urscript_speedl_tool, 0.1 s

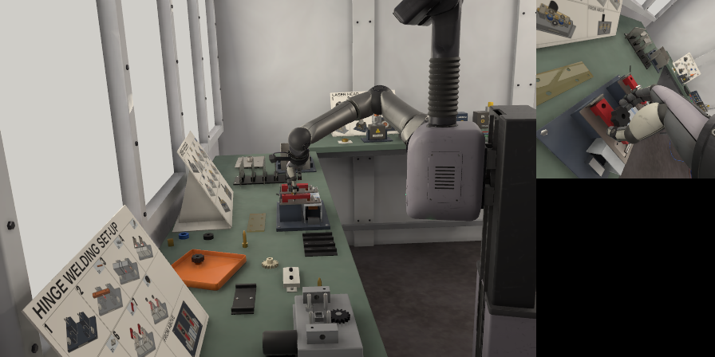R 60 435 1531, 0 100 -1, -9 1 100, 41, tips 12 12 104, 21 66 106, 6 65 106, -9 35 50. Base. Camera 1403, -1 25 97, 100 5 0

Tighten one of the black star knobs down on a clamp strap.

speedl(in_tool([0.003, -0.006, -0.001, 0.04, -0.02, -1.98]), a=5)
rq_move(125)
set_thumb([0.000, 0.000, 0.000])
set_index([0.000, 0.000, 0.000])
set_middle([0.000, 0.000, 0.000])
set_ring([0.000, -0.004, 0.020])
set_base([0.000, 0.000, 0.00])
